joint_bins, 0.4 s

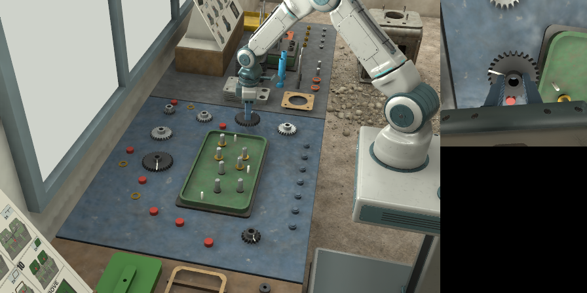R joints 28 44 5 100 -6 36 -32, 541 -218 60, 0 0 -100, -22 98 0, 29. Torso joints 518. Base. Camera 281 1266 1039, 19 -78 -60, -97 -24 1

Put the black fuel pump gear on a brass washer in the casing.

85 120 110 121 147 141 209 2 128 128 128 128
